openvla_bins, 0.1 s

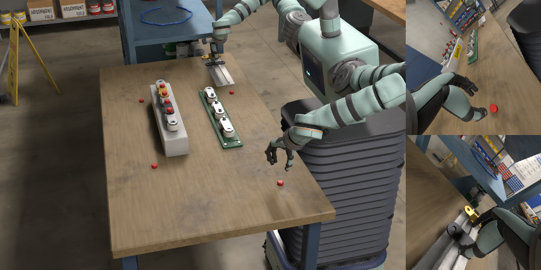R 53 -346 2220, 4 83 55, -20 -54 82, 30, tips 12 10 104, 13 69 106, 6 36 62. L 229 86 1467, 4 84 53, 67 37 -64, 37, tips 13 -15 104, 20 -64 105, 5 -63 105. Base. Camera 936, -4 -85 -53

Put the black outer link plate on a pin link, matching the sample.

129 132 131 128 128 128 78 128 126 128 128 130 128 127 128 129 128 128 128 128 128 128 116 128 128 128 128 128 128 128 128 128 128 128 128
